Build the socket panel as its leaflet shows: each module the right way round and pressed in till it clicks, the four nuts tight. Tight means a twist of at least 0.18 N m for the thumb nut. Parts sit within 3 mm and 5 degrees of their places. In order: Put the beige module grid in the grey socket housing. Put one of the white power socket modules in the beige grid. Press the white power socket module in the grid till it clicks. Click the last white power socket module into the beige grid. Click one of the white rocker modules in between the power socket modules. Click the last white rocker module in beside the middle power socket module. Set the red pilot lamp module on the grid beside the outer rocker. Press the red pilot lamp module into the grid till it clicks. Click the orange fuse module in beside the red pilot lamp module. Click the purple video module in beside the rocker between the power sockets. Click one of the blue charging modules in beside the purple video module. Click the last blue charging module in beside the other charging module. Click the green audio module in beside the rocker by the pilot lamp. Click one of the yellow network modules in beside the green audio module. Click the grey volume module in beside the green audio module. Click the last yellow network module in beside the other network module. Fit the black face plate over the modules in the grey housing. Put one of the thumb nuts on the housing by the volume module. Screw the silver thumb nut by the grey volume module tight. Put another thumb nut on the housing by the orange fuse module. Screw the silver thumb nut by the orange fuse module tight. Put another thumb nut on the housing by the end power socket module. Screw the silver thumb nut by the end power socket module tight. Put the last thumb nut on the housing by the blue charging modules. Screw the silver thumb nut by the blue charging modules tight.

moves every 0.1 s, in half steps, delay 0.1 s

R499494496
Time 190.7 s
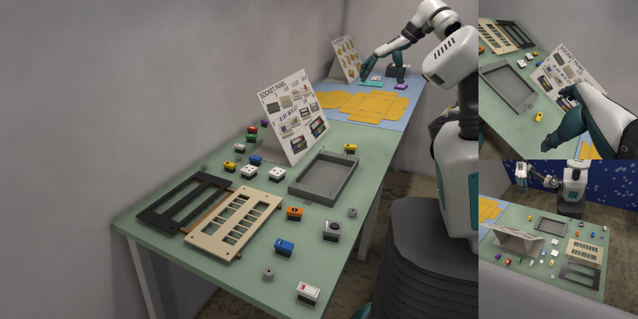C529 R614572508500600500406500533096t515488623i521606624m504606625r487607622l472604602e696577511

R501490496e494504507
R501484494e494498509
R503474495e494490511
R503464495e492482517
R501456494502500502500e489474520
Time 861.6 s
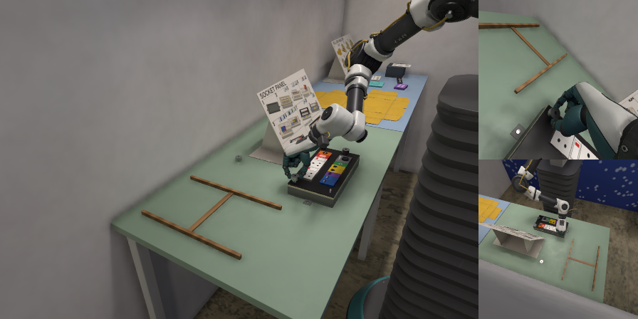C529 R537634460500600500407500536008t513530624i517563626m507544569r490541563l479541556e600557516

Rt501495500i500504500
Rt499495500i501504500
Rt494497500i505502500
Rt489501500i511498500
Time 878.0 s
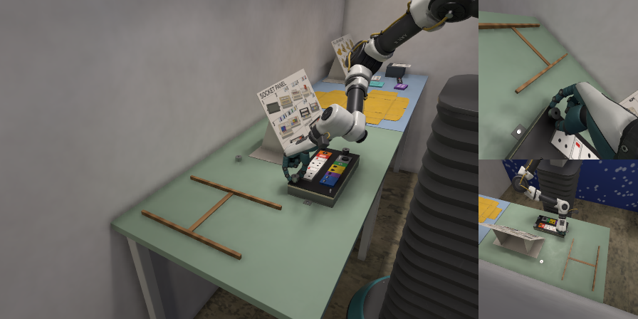C529 R537634460500600500407500536006t500532624i530560625m507544569r490541563l479541556e600557515

Rt513509499i493488496
hold
Rt512508498i494489495
Rt512509498i494488495
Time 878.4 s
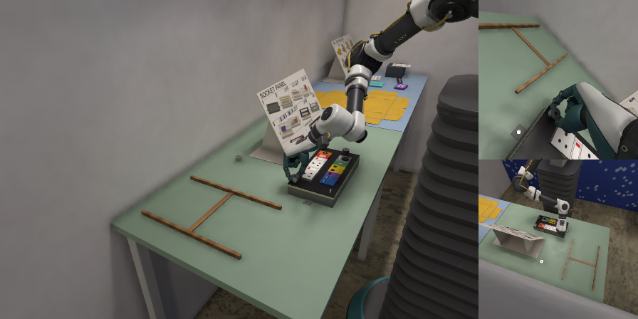C529 R537634460500600500407500536002t504535624i527559626m507544569r490541563l479541556e600557516

Rt512510497i493487495
Rt512512496
Rt512513495i494486494
Rt511515495
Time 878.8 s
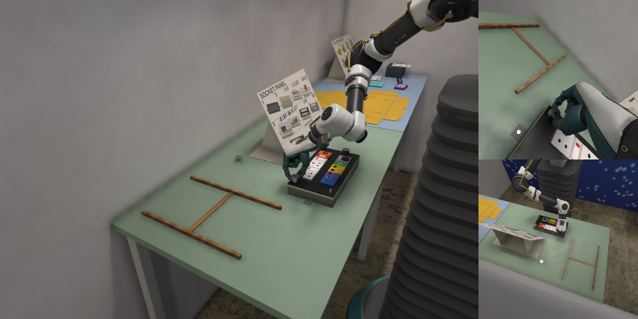C529 R537634460500600500407500536007t508531625i522562626m507544569r490541563l479541556e600557516

Rt510516495
Rt503500500i497500500
Rt502497500i499503500
Rt501496500i499505500
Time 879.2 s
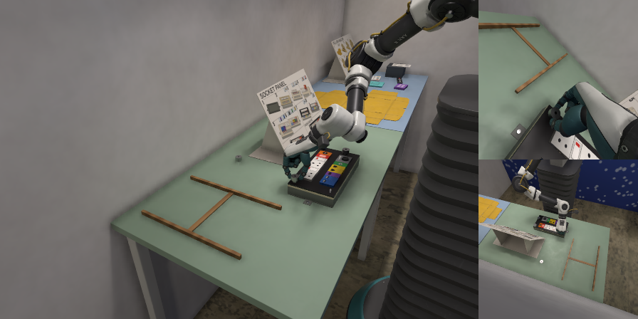C529 R537634460500600500407500536010t514529625i516563626m507544569r490541563l479541556e600557516

Rt499497499i503503499
Rt492499500i507501500
Rt487503500i512496500
Rt486507500i513493500
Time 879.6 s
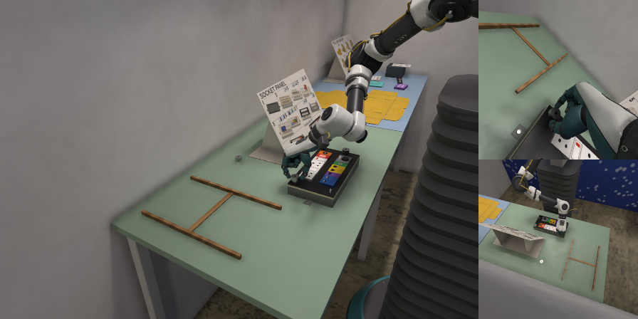C529 R537634460500600500407500536016t513525624i518567625m507544569r490541563l479541556e600557515

Rt492508499i508492499
Rt501511499i500490498
Rt509514499i493487497
Rt512514498i492485496
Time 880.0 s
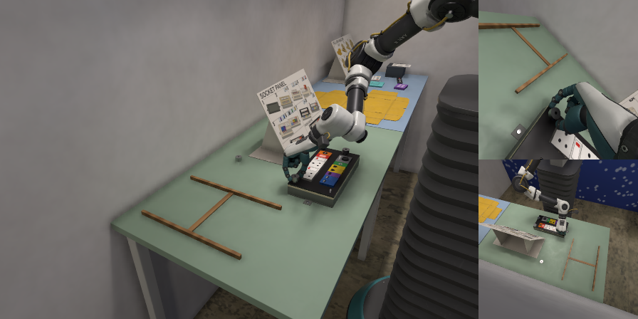C529 R537634460500600500407500536003t500533624i530559625m507544569r490541563l479541556e600557516

Rt512508499i493488496
Rt512509498
Rt513509498i494488495
Rt513510497i494488494
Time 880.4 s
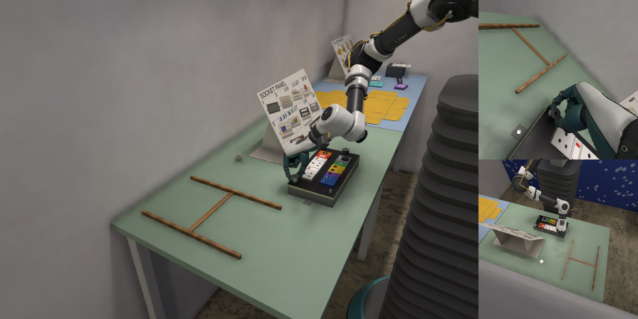C529 R537634460500600500407500536003t504534624i527559626m507544569r490541563l479541556e600557516

Rt513511496i493487494
Rt513513495
Rt512514495i495486494
Rt510515495i497485495
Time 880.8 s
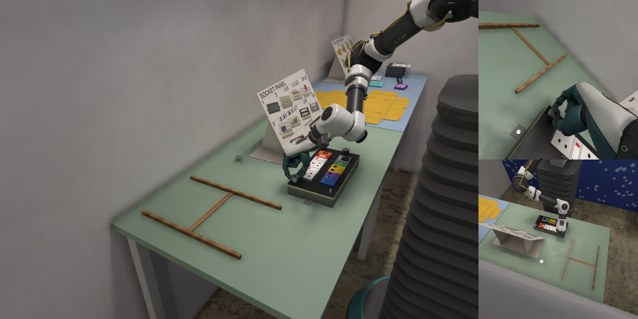C529 R537634460500600500407500536008t510530624i520562626m507544569r490541563l479541556e600557516

hold
Rt502498500i499502500
Rt500495500i500505500
Rt499495500i501504500
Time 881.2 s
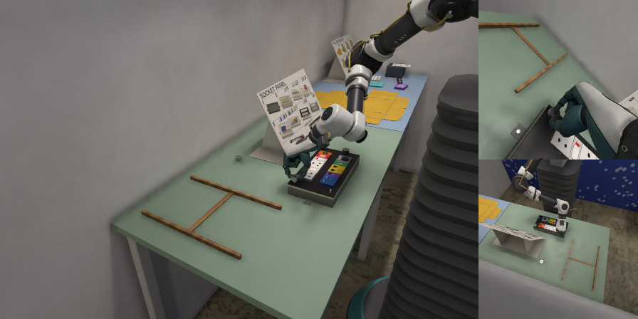C529 R537634460500600500407500536010t515529624i515563626m507544569r490541563l479541556e600557516

Rt495498500i506502500
Rt489502500i511498500
Rt486506500i513494500
Rt489508500i510493500
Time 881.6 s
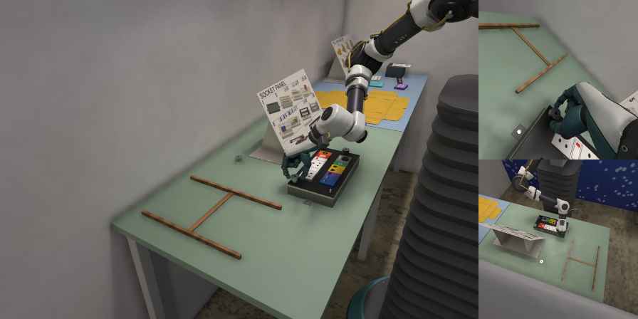C529 R537634460500600500407500536015t510525624i521567626m507544569r490541563l479541556e600557515

Rt497509500i503491499
Rt506512499i495488497
Rt511514498i492485495
Rt513509499i493487496
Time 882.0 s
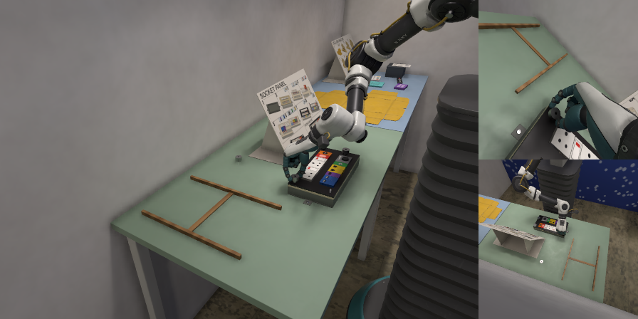C529 R537634460500600500407500536002t502535624i530559625m507544569r490541563l479541556e600557515

Ri494488496
Rt513508498i494488495
Rt512509497i493487494
R501500496t512511496i493486494
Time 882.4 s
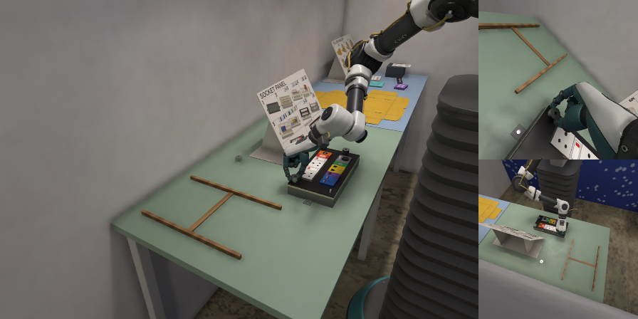C529 R537634460499600500407500536003t505534625i527561626m507544569r490541563l479541556e600557516

Ri493486494
Rt511513495
Rt510515495i497485495
hold
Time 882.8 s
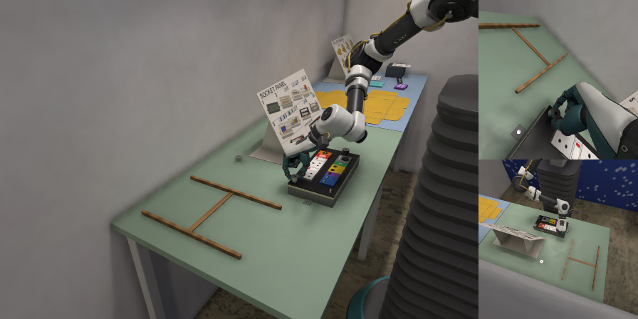C529 R537634460500600500407500536008t512530625i519563626m507544569r490541563l479541556e600557515

Rt501499500i497500500
Rt500496500i498503500
Rt500495499i499504499
Rt497496499i503503499
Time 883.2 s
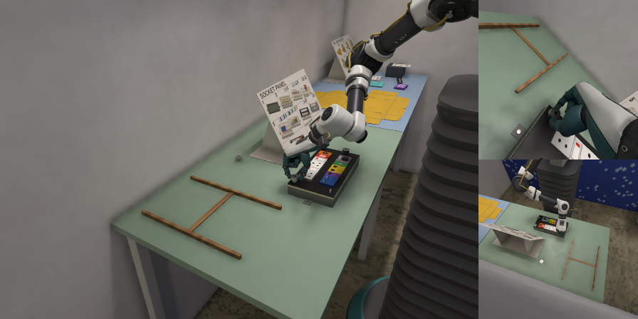C529 R537634460500600500407500536011t515528625i515565626m507544569r490541563l479541556e600557515

Rt491500500i509500500
Rt486504500i513496500
Rt487507500i513493500
Rt494508500i506492500
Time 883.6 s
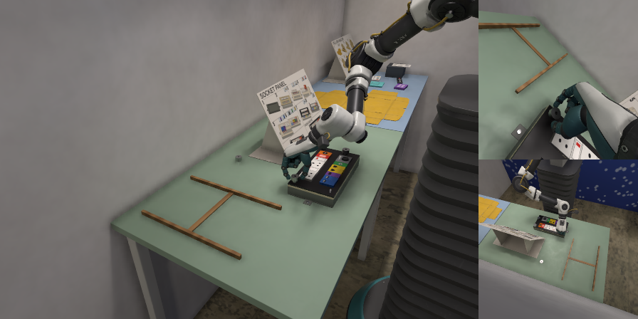C529 R537634460500600500407500536014t507526624i524566626m507544569r490541563l479541556e600557515

Rt503511499i498489498
Rt510514498i492486496
Rt511514498i492485495
Rt512508499i494488496
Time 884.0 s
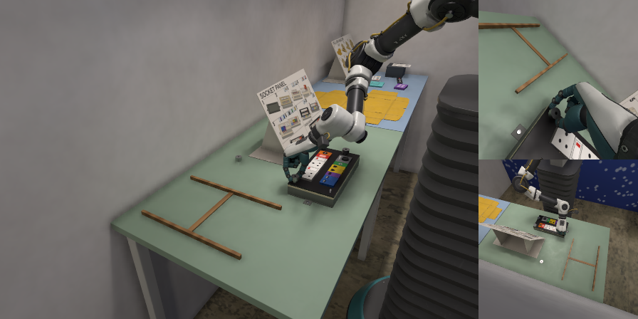C529 R537634460500600500407500536000t502536624i529558625m507544569r490541563l479541556e600557515

Ri494489496
Rt513509498i494488495
Rt512510497i493488494
Rt513511496i494487494
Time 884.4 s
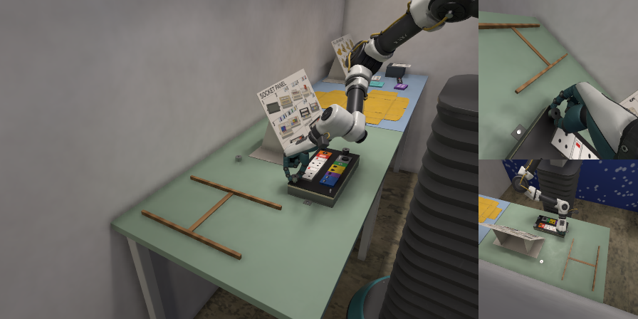C529 R537634460500600500407500536003t505534625i526560626m507544569r490541563l479541556e600557515

Rt512513495i494486494
Rt511514495i495485495
Rt510515495
Ri499485495
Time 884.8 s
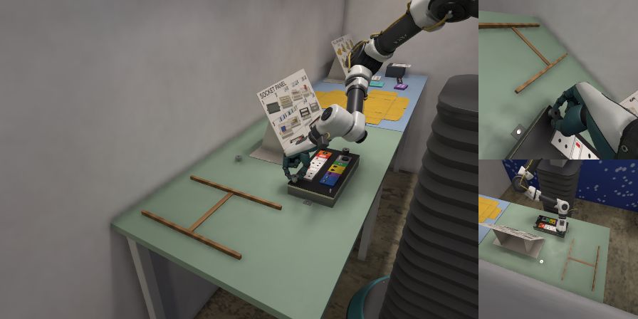C529 R537634460500600500407500536009t512530624i518562626m507544569r490541563l479541556e600557515

Rt501498499i499502499
Rt500495499i500505499
Rt498496500i502505500
Rt493499500i507502500
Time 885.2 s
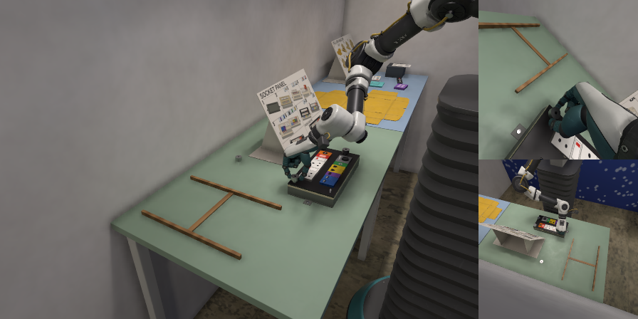C529 R537634460500600500407500536013t516527624i515565625m507544569r490541563l479541556e601558515

Rt487503500i511497500
Rt485507500i513494500
Rt490508500i509493500
Rt499510500i501491499
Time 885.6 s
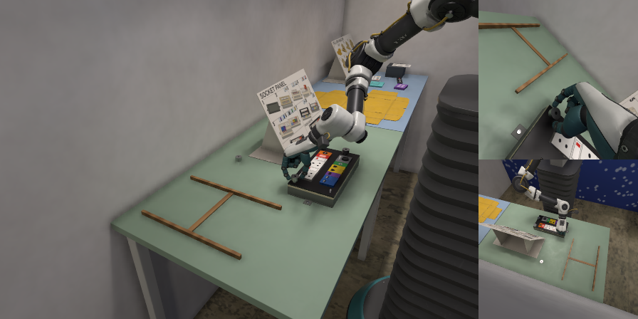C529 R537634460500600500407500536012t504528624i527564625m507544569r490541563l479541556e600557515

Rt508513499i494487497
Rt512514497i492485495
Rt513508499i494488496
hold
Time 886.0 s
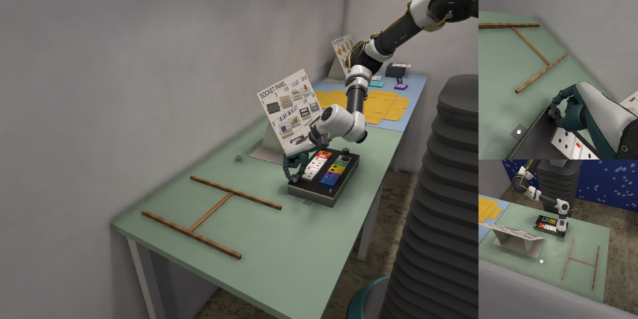C529 R537634460500600500407500536001t502536624i528559625m507544569r490541563l479541556e600557515

Rt513509498i494488495
Ri493488495
Rt513511496i493487494
Rt513512495i494487494
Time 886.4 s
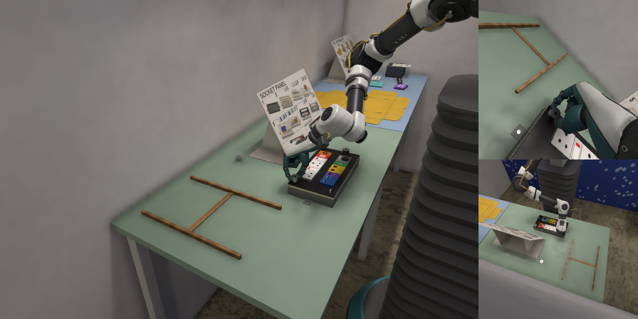C529 R537634460500600500407500536004t505533625i525560626m507544569r490541563l479541556e600557515

Rt513514495i495486494
hold
Rt509516495i499485495
Rt502499500i498501500
